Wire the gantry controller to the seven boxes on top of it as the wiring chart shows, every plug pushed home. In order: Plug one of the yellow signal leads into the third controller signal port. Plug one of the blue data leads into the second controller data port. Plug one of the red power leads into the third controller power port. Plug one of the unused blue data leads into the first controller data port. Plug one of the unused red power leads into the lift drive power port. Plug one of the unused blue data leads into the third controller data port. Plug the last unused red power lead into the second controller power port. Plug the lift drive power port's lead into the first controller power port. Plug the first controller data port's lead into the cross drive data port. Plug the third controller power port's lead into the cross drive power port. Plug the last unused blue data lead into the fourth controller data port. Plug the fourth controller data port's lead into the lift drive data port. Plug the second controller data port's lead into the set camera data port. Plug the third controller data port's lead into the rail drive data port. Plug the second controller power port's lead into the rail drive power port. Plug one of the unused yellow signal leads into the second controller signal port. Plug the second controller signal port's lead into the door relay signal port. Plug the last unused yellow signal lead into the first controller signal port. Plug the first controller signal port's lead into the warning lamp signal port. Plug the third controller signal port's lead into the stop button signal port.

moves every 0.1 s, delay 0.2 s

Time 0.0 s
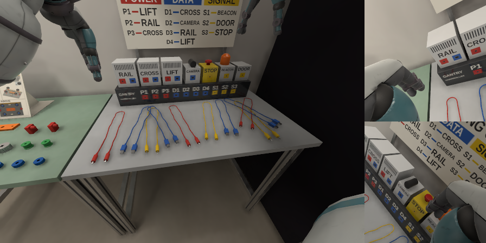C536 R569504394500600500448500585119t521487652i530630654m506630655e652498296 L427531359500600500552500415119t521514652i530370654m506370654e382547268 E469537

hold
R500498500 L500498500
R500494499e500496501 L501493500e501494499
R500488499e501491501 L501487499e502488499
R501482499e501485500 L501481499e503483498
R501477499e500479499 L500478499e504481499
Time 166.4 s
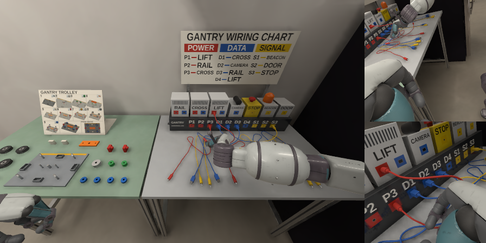C536 R543641386462568562585500552011t524536633i526581635m509555593e640582289 L397617271513597478414500449011t524464633i526419635m508446593e336526173 E500537

R494502506
R490504513
R486506519500499500500
R486512520
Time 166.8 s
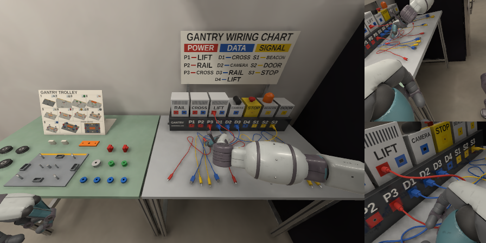C536 R542642387461568562585500552012t524536633i526581636m509555593e639582290 L397617272513597478414500449011t524464633i526419635m508446593e336526173 E500537

R489518516e485519505
R494520510e489521500
R498518504500500500500
R500512501
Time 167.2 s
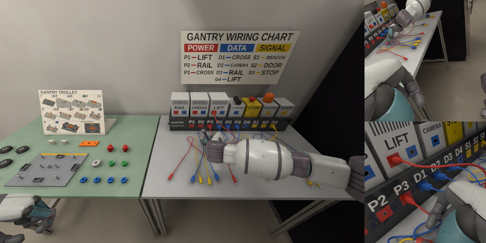C536 R537647395461568562585500553012t524536633i526581636m509555593e633587294 L397617271513597478414500449011t524464633i526419635m508446593e336526173 E500537

R500508500
hold
hold
hold
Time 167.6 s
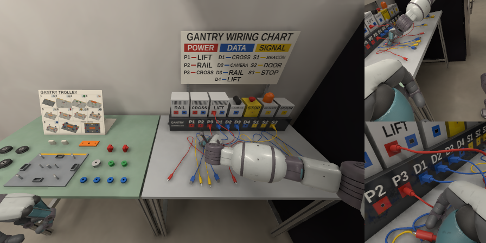C536 R536652396461568562585500553012t524536633i526581636m509555593e630591293 L397617271513597478414500449011t524464633i526419635m508446593e336526173 E500537

Ri500499500
R500501500t500504501i501495500
hold
Ri501495500
Rt499502500i500495500
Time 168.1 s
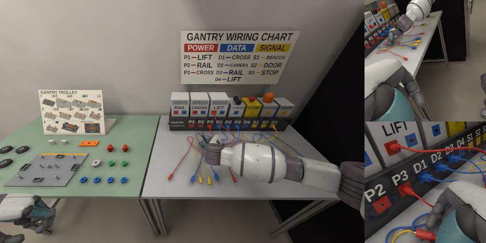C536 R536652396461568562585500553009t525537633i526579636m509555593e631591293 L397617271513597478414500449011t524464633i526419635m508446593e336526173 E500537

Rt499502500i500495500
Rt499502500i500495500
Rt499504500i501495500
Rt499501500i500500499
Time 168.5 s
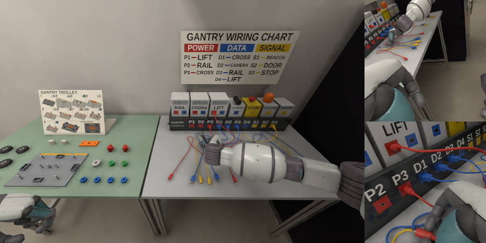C536 R536652396461568562585500553004t525540634i527573636m509555593e631591293 L397617271513597478414500449011t524464633i526419635m508446593e336526173 E500537

Rt500505497i501494497m500500499
Rt500513494i502488493m500499496
Rt502519491i504482490
Rt502518491m500500496
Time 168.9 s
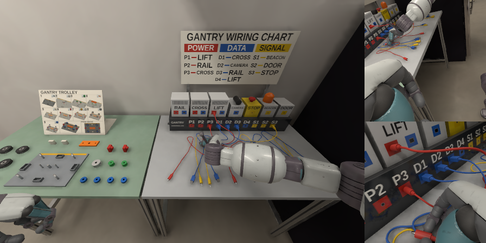C536 R536652396461568562585500553001t525541633i527571635m509555592e631591293 L397617271513597478414500449011t524464633i526419635m508446593e336526173 E500537

Ri503483490m500500496
Rm500500496
Rt502518491m500500496
R500498500i502482490m500500496
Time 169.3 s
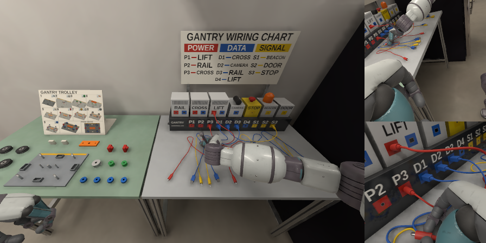C536 R536652396461568562585500553000t525543633i528570635m509554587e631591293 L397617271513597478414500449011t524464633i526419635m508446593e336526173 E500537

R500493501
R500488501t502518491m500500496
R499484500t502516493i503484491
R497487500499502499500m500501497e497494507
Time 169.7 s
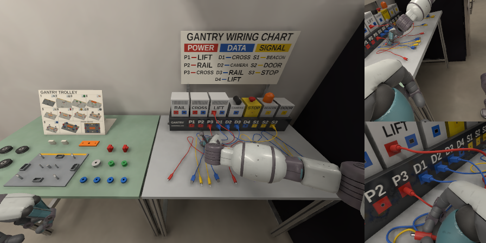C536 R536651396461568562585500553000t524543633i527569636m509554583e631591293 L397617271513597478414500449011t524464633i526419635m508446593e336526173 E500537

R496492502497507498500t503517492e488497513
R494494505494513497500t503518491i503483489e475502521
R492492508491520496500t503519490i502482488m500501499e463504529
R490492510488524496500e452504535
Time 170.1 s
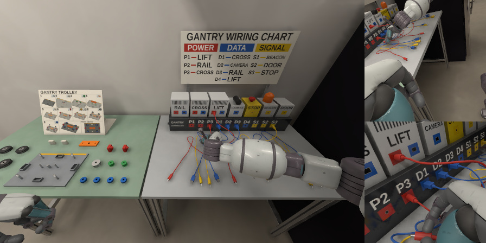C536 R535646396464570562587500550000t524543633i529569636m509555579e629589296 L397617271513597478414500449011t524464633i526419635m508446593e336526173 E500537

R488491512487526496500e445504536
R490491515487524496500e445502532
R492494518489521497500e450501527
R496497519492516499500e461499519
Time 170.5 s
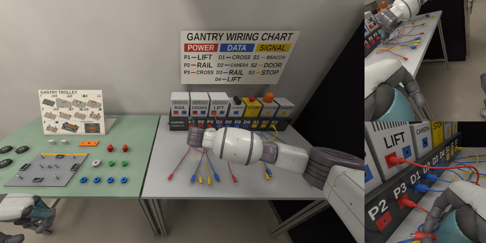C536 R533643400487580559598501520000t524543633i528569636m509556578e612591308 L397617271513597478414500449011t524464633i526419635m508446593e336526173 E500537

R498501518494510500500e472499513
R500499515497506500500e483497508
R501501509
R501499505500501499500
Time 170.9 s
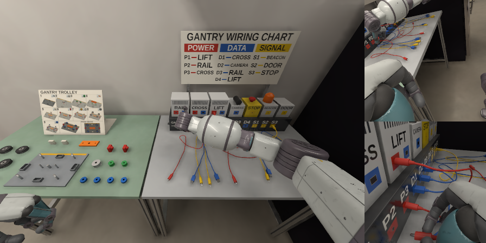C536 R532642407501587550600501497000t524543633i529569636m509556578e596591316 L397617271513597478414500449011t524464633i526419635m508446593e337526173 E500537

Rt502515493i501485491
Rt502511495i501489494m500500499
Rt501509496i498491495
Rt503510495
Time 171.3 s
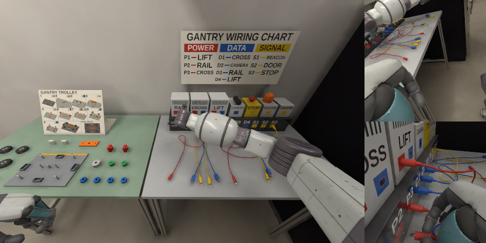C536 R532642410503588548600500495000t524543634i531569636m509556578e593590318 L397617271513597478414500449011t524464633i526419635m508446593e336526173 E500537

hold
hold
hold
R499500503500501500500
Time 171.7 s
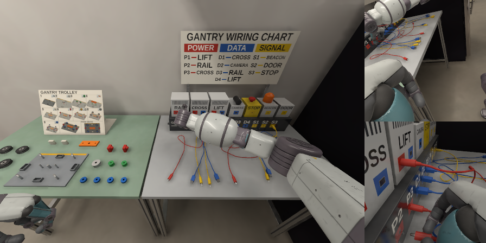C536 R532642410503587548600500495000t523543634i527569636m509556577e593590318 L397617271513597478414500449011t524464633i526419635m508446593e336526173 E500537

R499500506499502500500
R499499507499502500500t503511495i502490494m500500501
R500499507
R500499506500501500500i502489494
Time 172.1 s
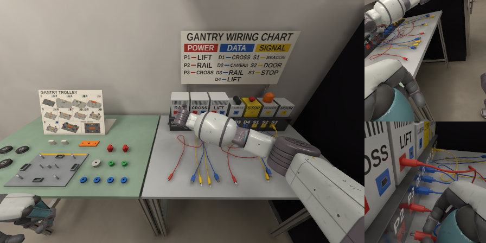C536 R531642411504588548600500493000t523543633i527569636m509556577e590590319 L397617271513597478414500449011t524464633i526419635m508446593e336526173 E500537

R500499506
R499499506
R499499506
hold
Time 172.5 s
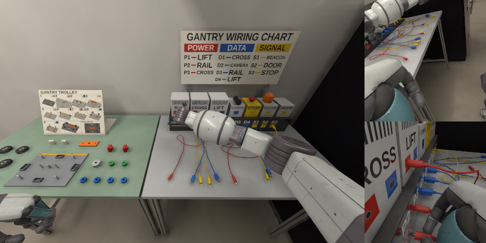C536 R532642414504588547600500491000t523543633i527569636m509556578e588590320 L397617271513597478414500449011t524464633i526419635m508446593e336526173 E500537

Rt502512494i502488493
R500500501t503514494i503487492
Rt503516492i503485490
Rt503517491i503483489
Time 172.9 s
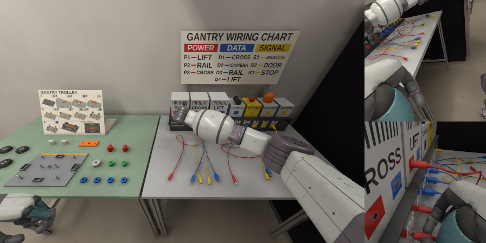C536 R531642415504588547600500492000t523543633i527569636m509556578e588590320 L397617271513597478414500449011t524464633i526419635m508446593e336526173 E500537

Rt503519490i502481488
hold
Ri501481487
Rt504516492i503483489
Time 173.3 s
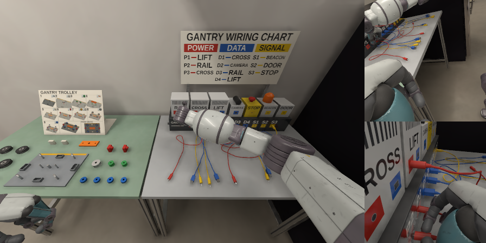C536 R532642415504588547600500491000t523543633i530569637m509556578e588590320 L397617272513597478414500449011t524464633i526419635m508446593e336526173 E500537

R499500501t503512494i502487492m500500499
R499500503t503510495i502489493
R499500505i502490494
R499500507t503512495i503488493m500500501
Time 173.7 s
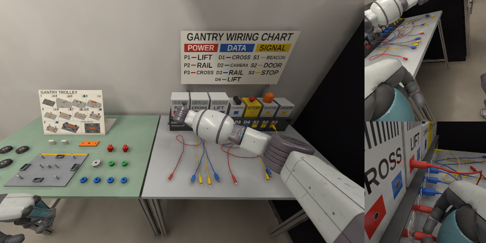C536 R531642415504588547600500492000t523543633i527569637m509556578e588590320 L397617272513597478414500449011t524464633i526419635m508446593e336526173 E500537

R499500508t503513494i503486492
R499500509t503515493i503484490
R499500510t504516492i502482489
R499500510t504518490i502480487
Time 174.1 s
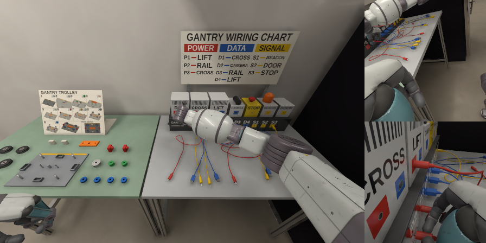C536 R531642417504588547600500491000t522544633i529570637m509556578e586589321 L397617272513597478414500449011t524464633i526419635m508446593e336526174 E500537

R499500510i503480487
Rt506518491
hold
hold
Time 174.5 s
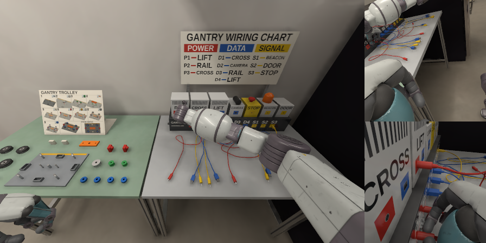C536 R531642419504588547600500491000t519545632i527571637m509556579e585589321 L397617272513597478414500449011t524464633i526419635m508446593e336526174 E500537

hold
R500500506t505512494i503485491
R500500505t502504499i501495498
Rt500499500i500501500
hold
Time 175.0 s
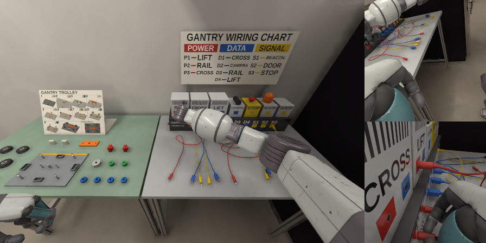C536 R531642419504588548600500491000t519545632i527571637m509556579e585589321 L397617272513597478414500449011t524464633i526419635m508446593e336526174 E500537

Rt500498500i500501500
Ri500501500
R500501500t500496500i499503500
Rt502493500i499509499m500499505
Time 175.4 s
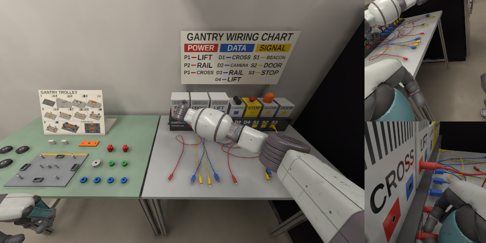C536 R531641419504588548600500492001t519543632i527572637m509556579e585589321 L397617271513597478414500449011t524464633i526419635m508446593e336526173 E500537

Rt503494501i499509498m500500507
Rt504497501i500505499m500500507
R500499499t503500501i500500499m500500507 L501500501
R500496498i500498500m500499506 L508500505499498500500
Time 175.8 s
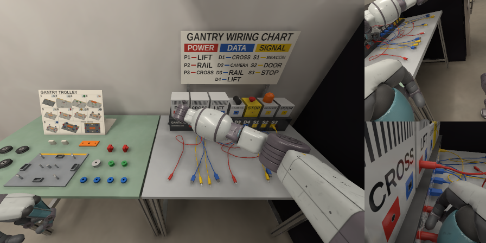C536 R531642419504588547600500492011t522537633i526581635m509556585e585589321 L397617271513597478414500449011t524464633i526419635m508446593e336526173 E500537

R500493495t501500500m499499506 L517500510498496501500
R500489488 L529501517497493502500
R501488479t501499500i500501500 L538503521496490502500
R502490470500499500500m500500501e520500493 L546503525495489502500
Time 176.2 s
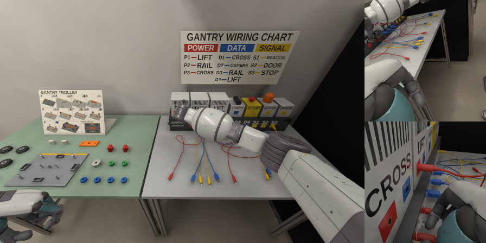C536 R531639416504588548600500492009t524537633i526579635m508554592e587589320 L404617276513596476417497444011t524464633i526419635m508446593e334527179 E500537

R503491464499497500500t500498500e526500490 L550502528494488502500
R510488459498492500500t500499500i500501500e538498485 L552502530494487502500
R516483455498486500500e551494479 L553502531495486502500
R523478451497481500500e561487472 L554501532495486501500
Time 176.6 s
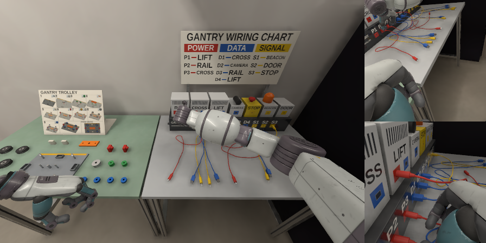C536 R533634402501588548600500498011t524536633i526580635m508554593e599589316 L424619287515594469428489432011t524464633i526419635m508446593e329535201 E500537

R527475450497478500500e566481467 L555501533496486500500
R529473451497475500500e569475460 L555502533496485500500
R529474452496472500500e569474453 L555503533496485499500
R529474453496471500500e567470446 L554500532497485498500
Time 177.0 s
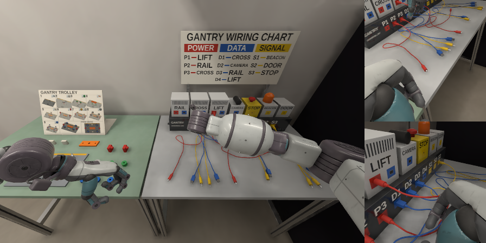C536 R542624382488589544596499528012t524536633i526581636m508554593e625582303 L447619300521591465443482419011t524464633i526419635m508446593e329552229 E500537

R529479451496471499500e563475438 L553500530498486498500
R528483451497471499500e559476431 L553499532499486498500
R527489452497471499500e553482425 L553501534499486498500e532529562
R526492453497471499500e547477420 L553501534499486497500e535527559
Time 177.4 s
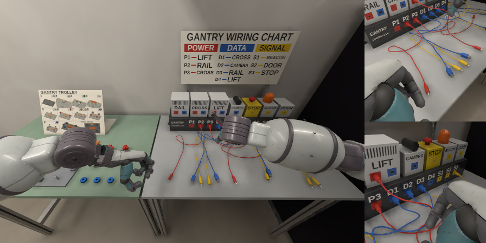C536 R552616364476591533580499560012t524536633i526581636m508554593e645574286 L467619312530589466458480411011t524464633i526419635m508446593e335563250 E500537

R526493453498471499500e542466417 L554501532500485497500e539527555
R526494453498470499500 L554502530501485497500e542528551
R528496454498470499500 L553502529501486497500e545527547
R530498456499470500500 L552501529502486497500e547526543
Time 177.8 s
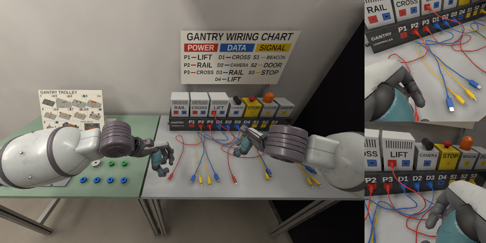C536 R564613341468593516544500590012t524536633i526581636m508554593e668559247 L492619328542586472479479405011t524464633i526419635m508446593e354578280 E500537

R530500458499471500500 L551502529503487497500e548525539
R529501459499472500500 L551504528503487497500e550524535
R526501462500474499500 L547503526503488497500e548521530
R523501464500477500500 L541502523504490497500e543518524
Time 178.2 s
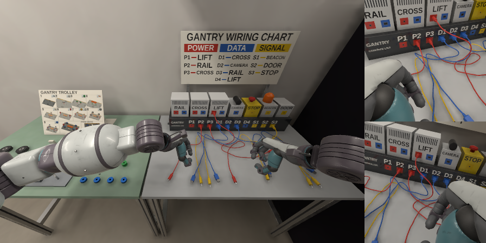C536 R576613323467594501503500600012t524536633i526581636m508554593e674541215 L514620341550585482496482402011t524464633i526419635m508446593e374588297 E500537

R520502465500478500500 L537503521504491498500e540517520
R519501467500479499500 L535503520504491498500e540515518
R518502469500479499500 L535503520505491498500e540513516
R518503470500478499500e495493475 L535505521505491499500e540513514
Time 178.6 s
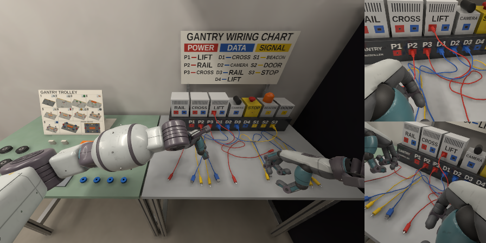C536 R585613308470595491471500596012t524536633i526581636m508554593e672529197 L531620350555583492508486401011t524464633i526419635m508446593e391594306 E500537

R519503468500477499500e495499475 L539506522506491499500e544513514
R520503464500475499500 L544509523506491499500e550513513
R521503461500473499500 L547511524506490498500e554514512
R522504458500470499500 L549511525507489499500e557513510
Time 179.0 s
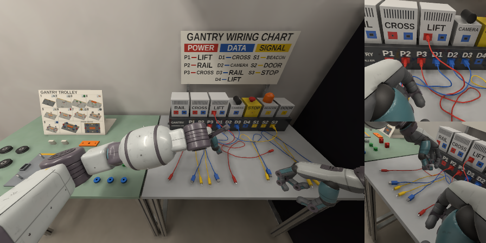C536 R593615293477596484442500581012t524536633i526581636m508554593e669527186 L548623360557582505520492402011t524464633i526419635m508446593e410600312 E500537

R520505459500472500500 L546515523507489499500e557513507
R516504469500478500500 L539518518505489500500e551512502
R511503481500486500500 L528521512503490500500e540512498
R505501492499493500500 L517517508502493500500
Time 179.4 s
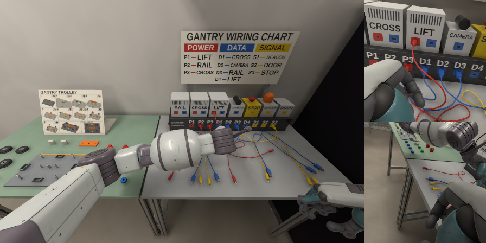C536 R601616277485597479416499554012t524536633i526581636m508554593e667527178 L566628370557580519534498406011t524464633i526419635m508446593e432605316 E500537

L507512505502496500500
L501506502501498500500
R500500500
hold
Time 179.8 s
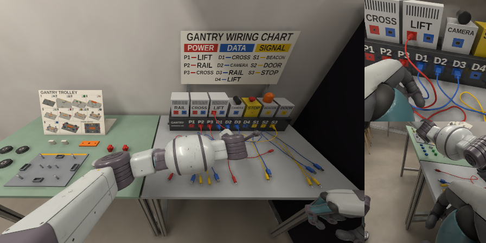C536 R602617275487597478413499549012t524536633i526581636m508554593e667527178 L571633372556579525540500408011t524464633i526419635m508446593e439607315 E500537

hold
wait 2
B500498500
B500493500
B500487500
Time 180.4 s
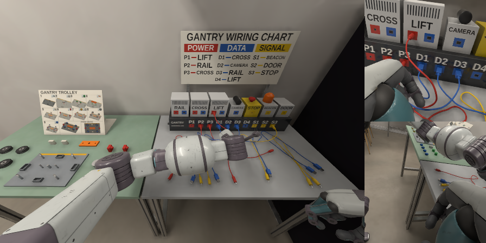C536 R602617275487596477413500549012t524536633i526581636m508554593e667527178 L571633372555579525541500409011t524464633i526419635m508446593e440608315 E500537

B500481500
B500476500
R502501500 B500471500
B500468501
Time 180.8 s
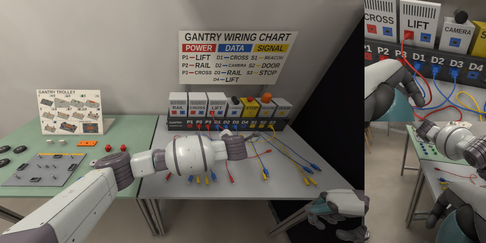C536 R603616275487596477413500549012t524536633i526581636m508554593e669527179 L571633372556579525541500409011t524464633i526419635m508446593e441608315 E500537

B500465501
B500464500
B500463500
B500464500
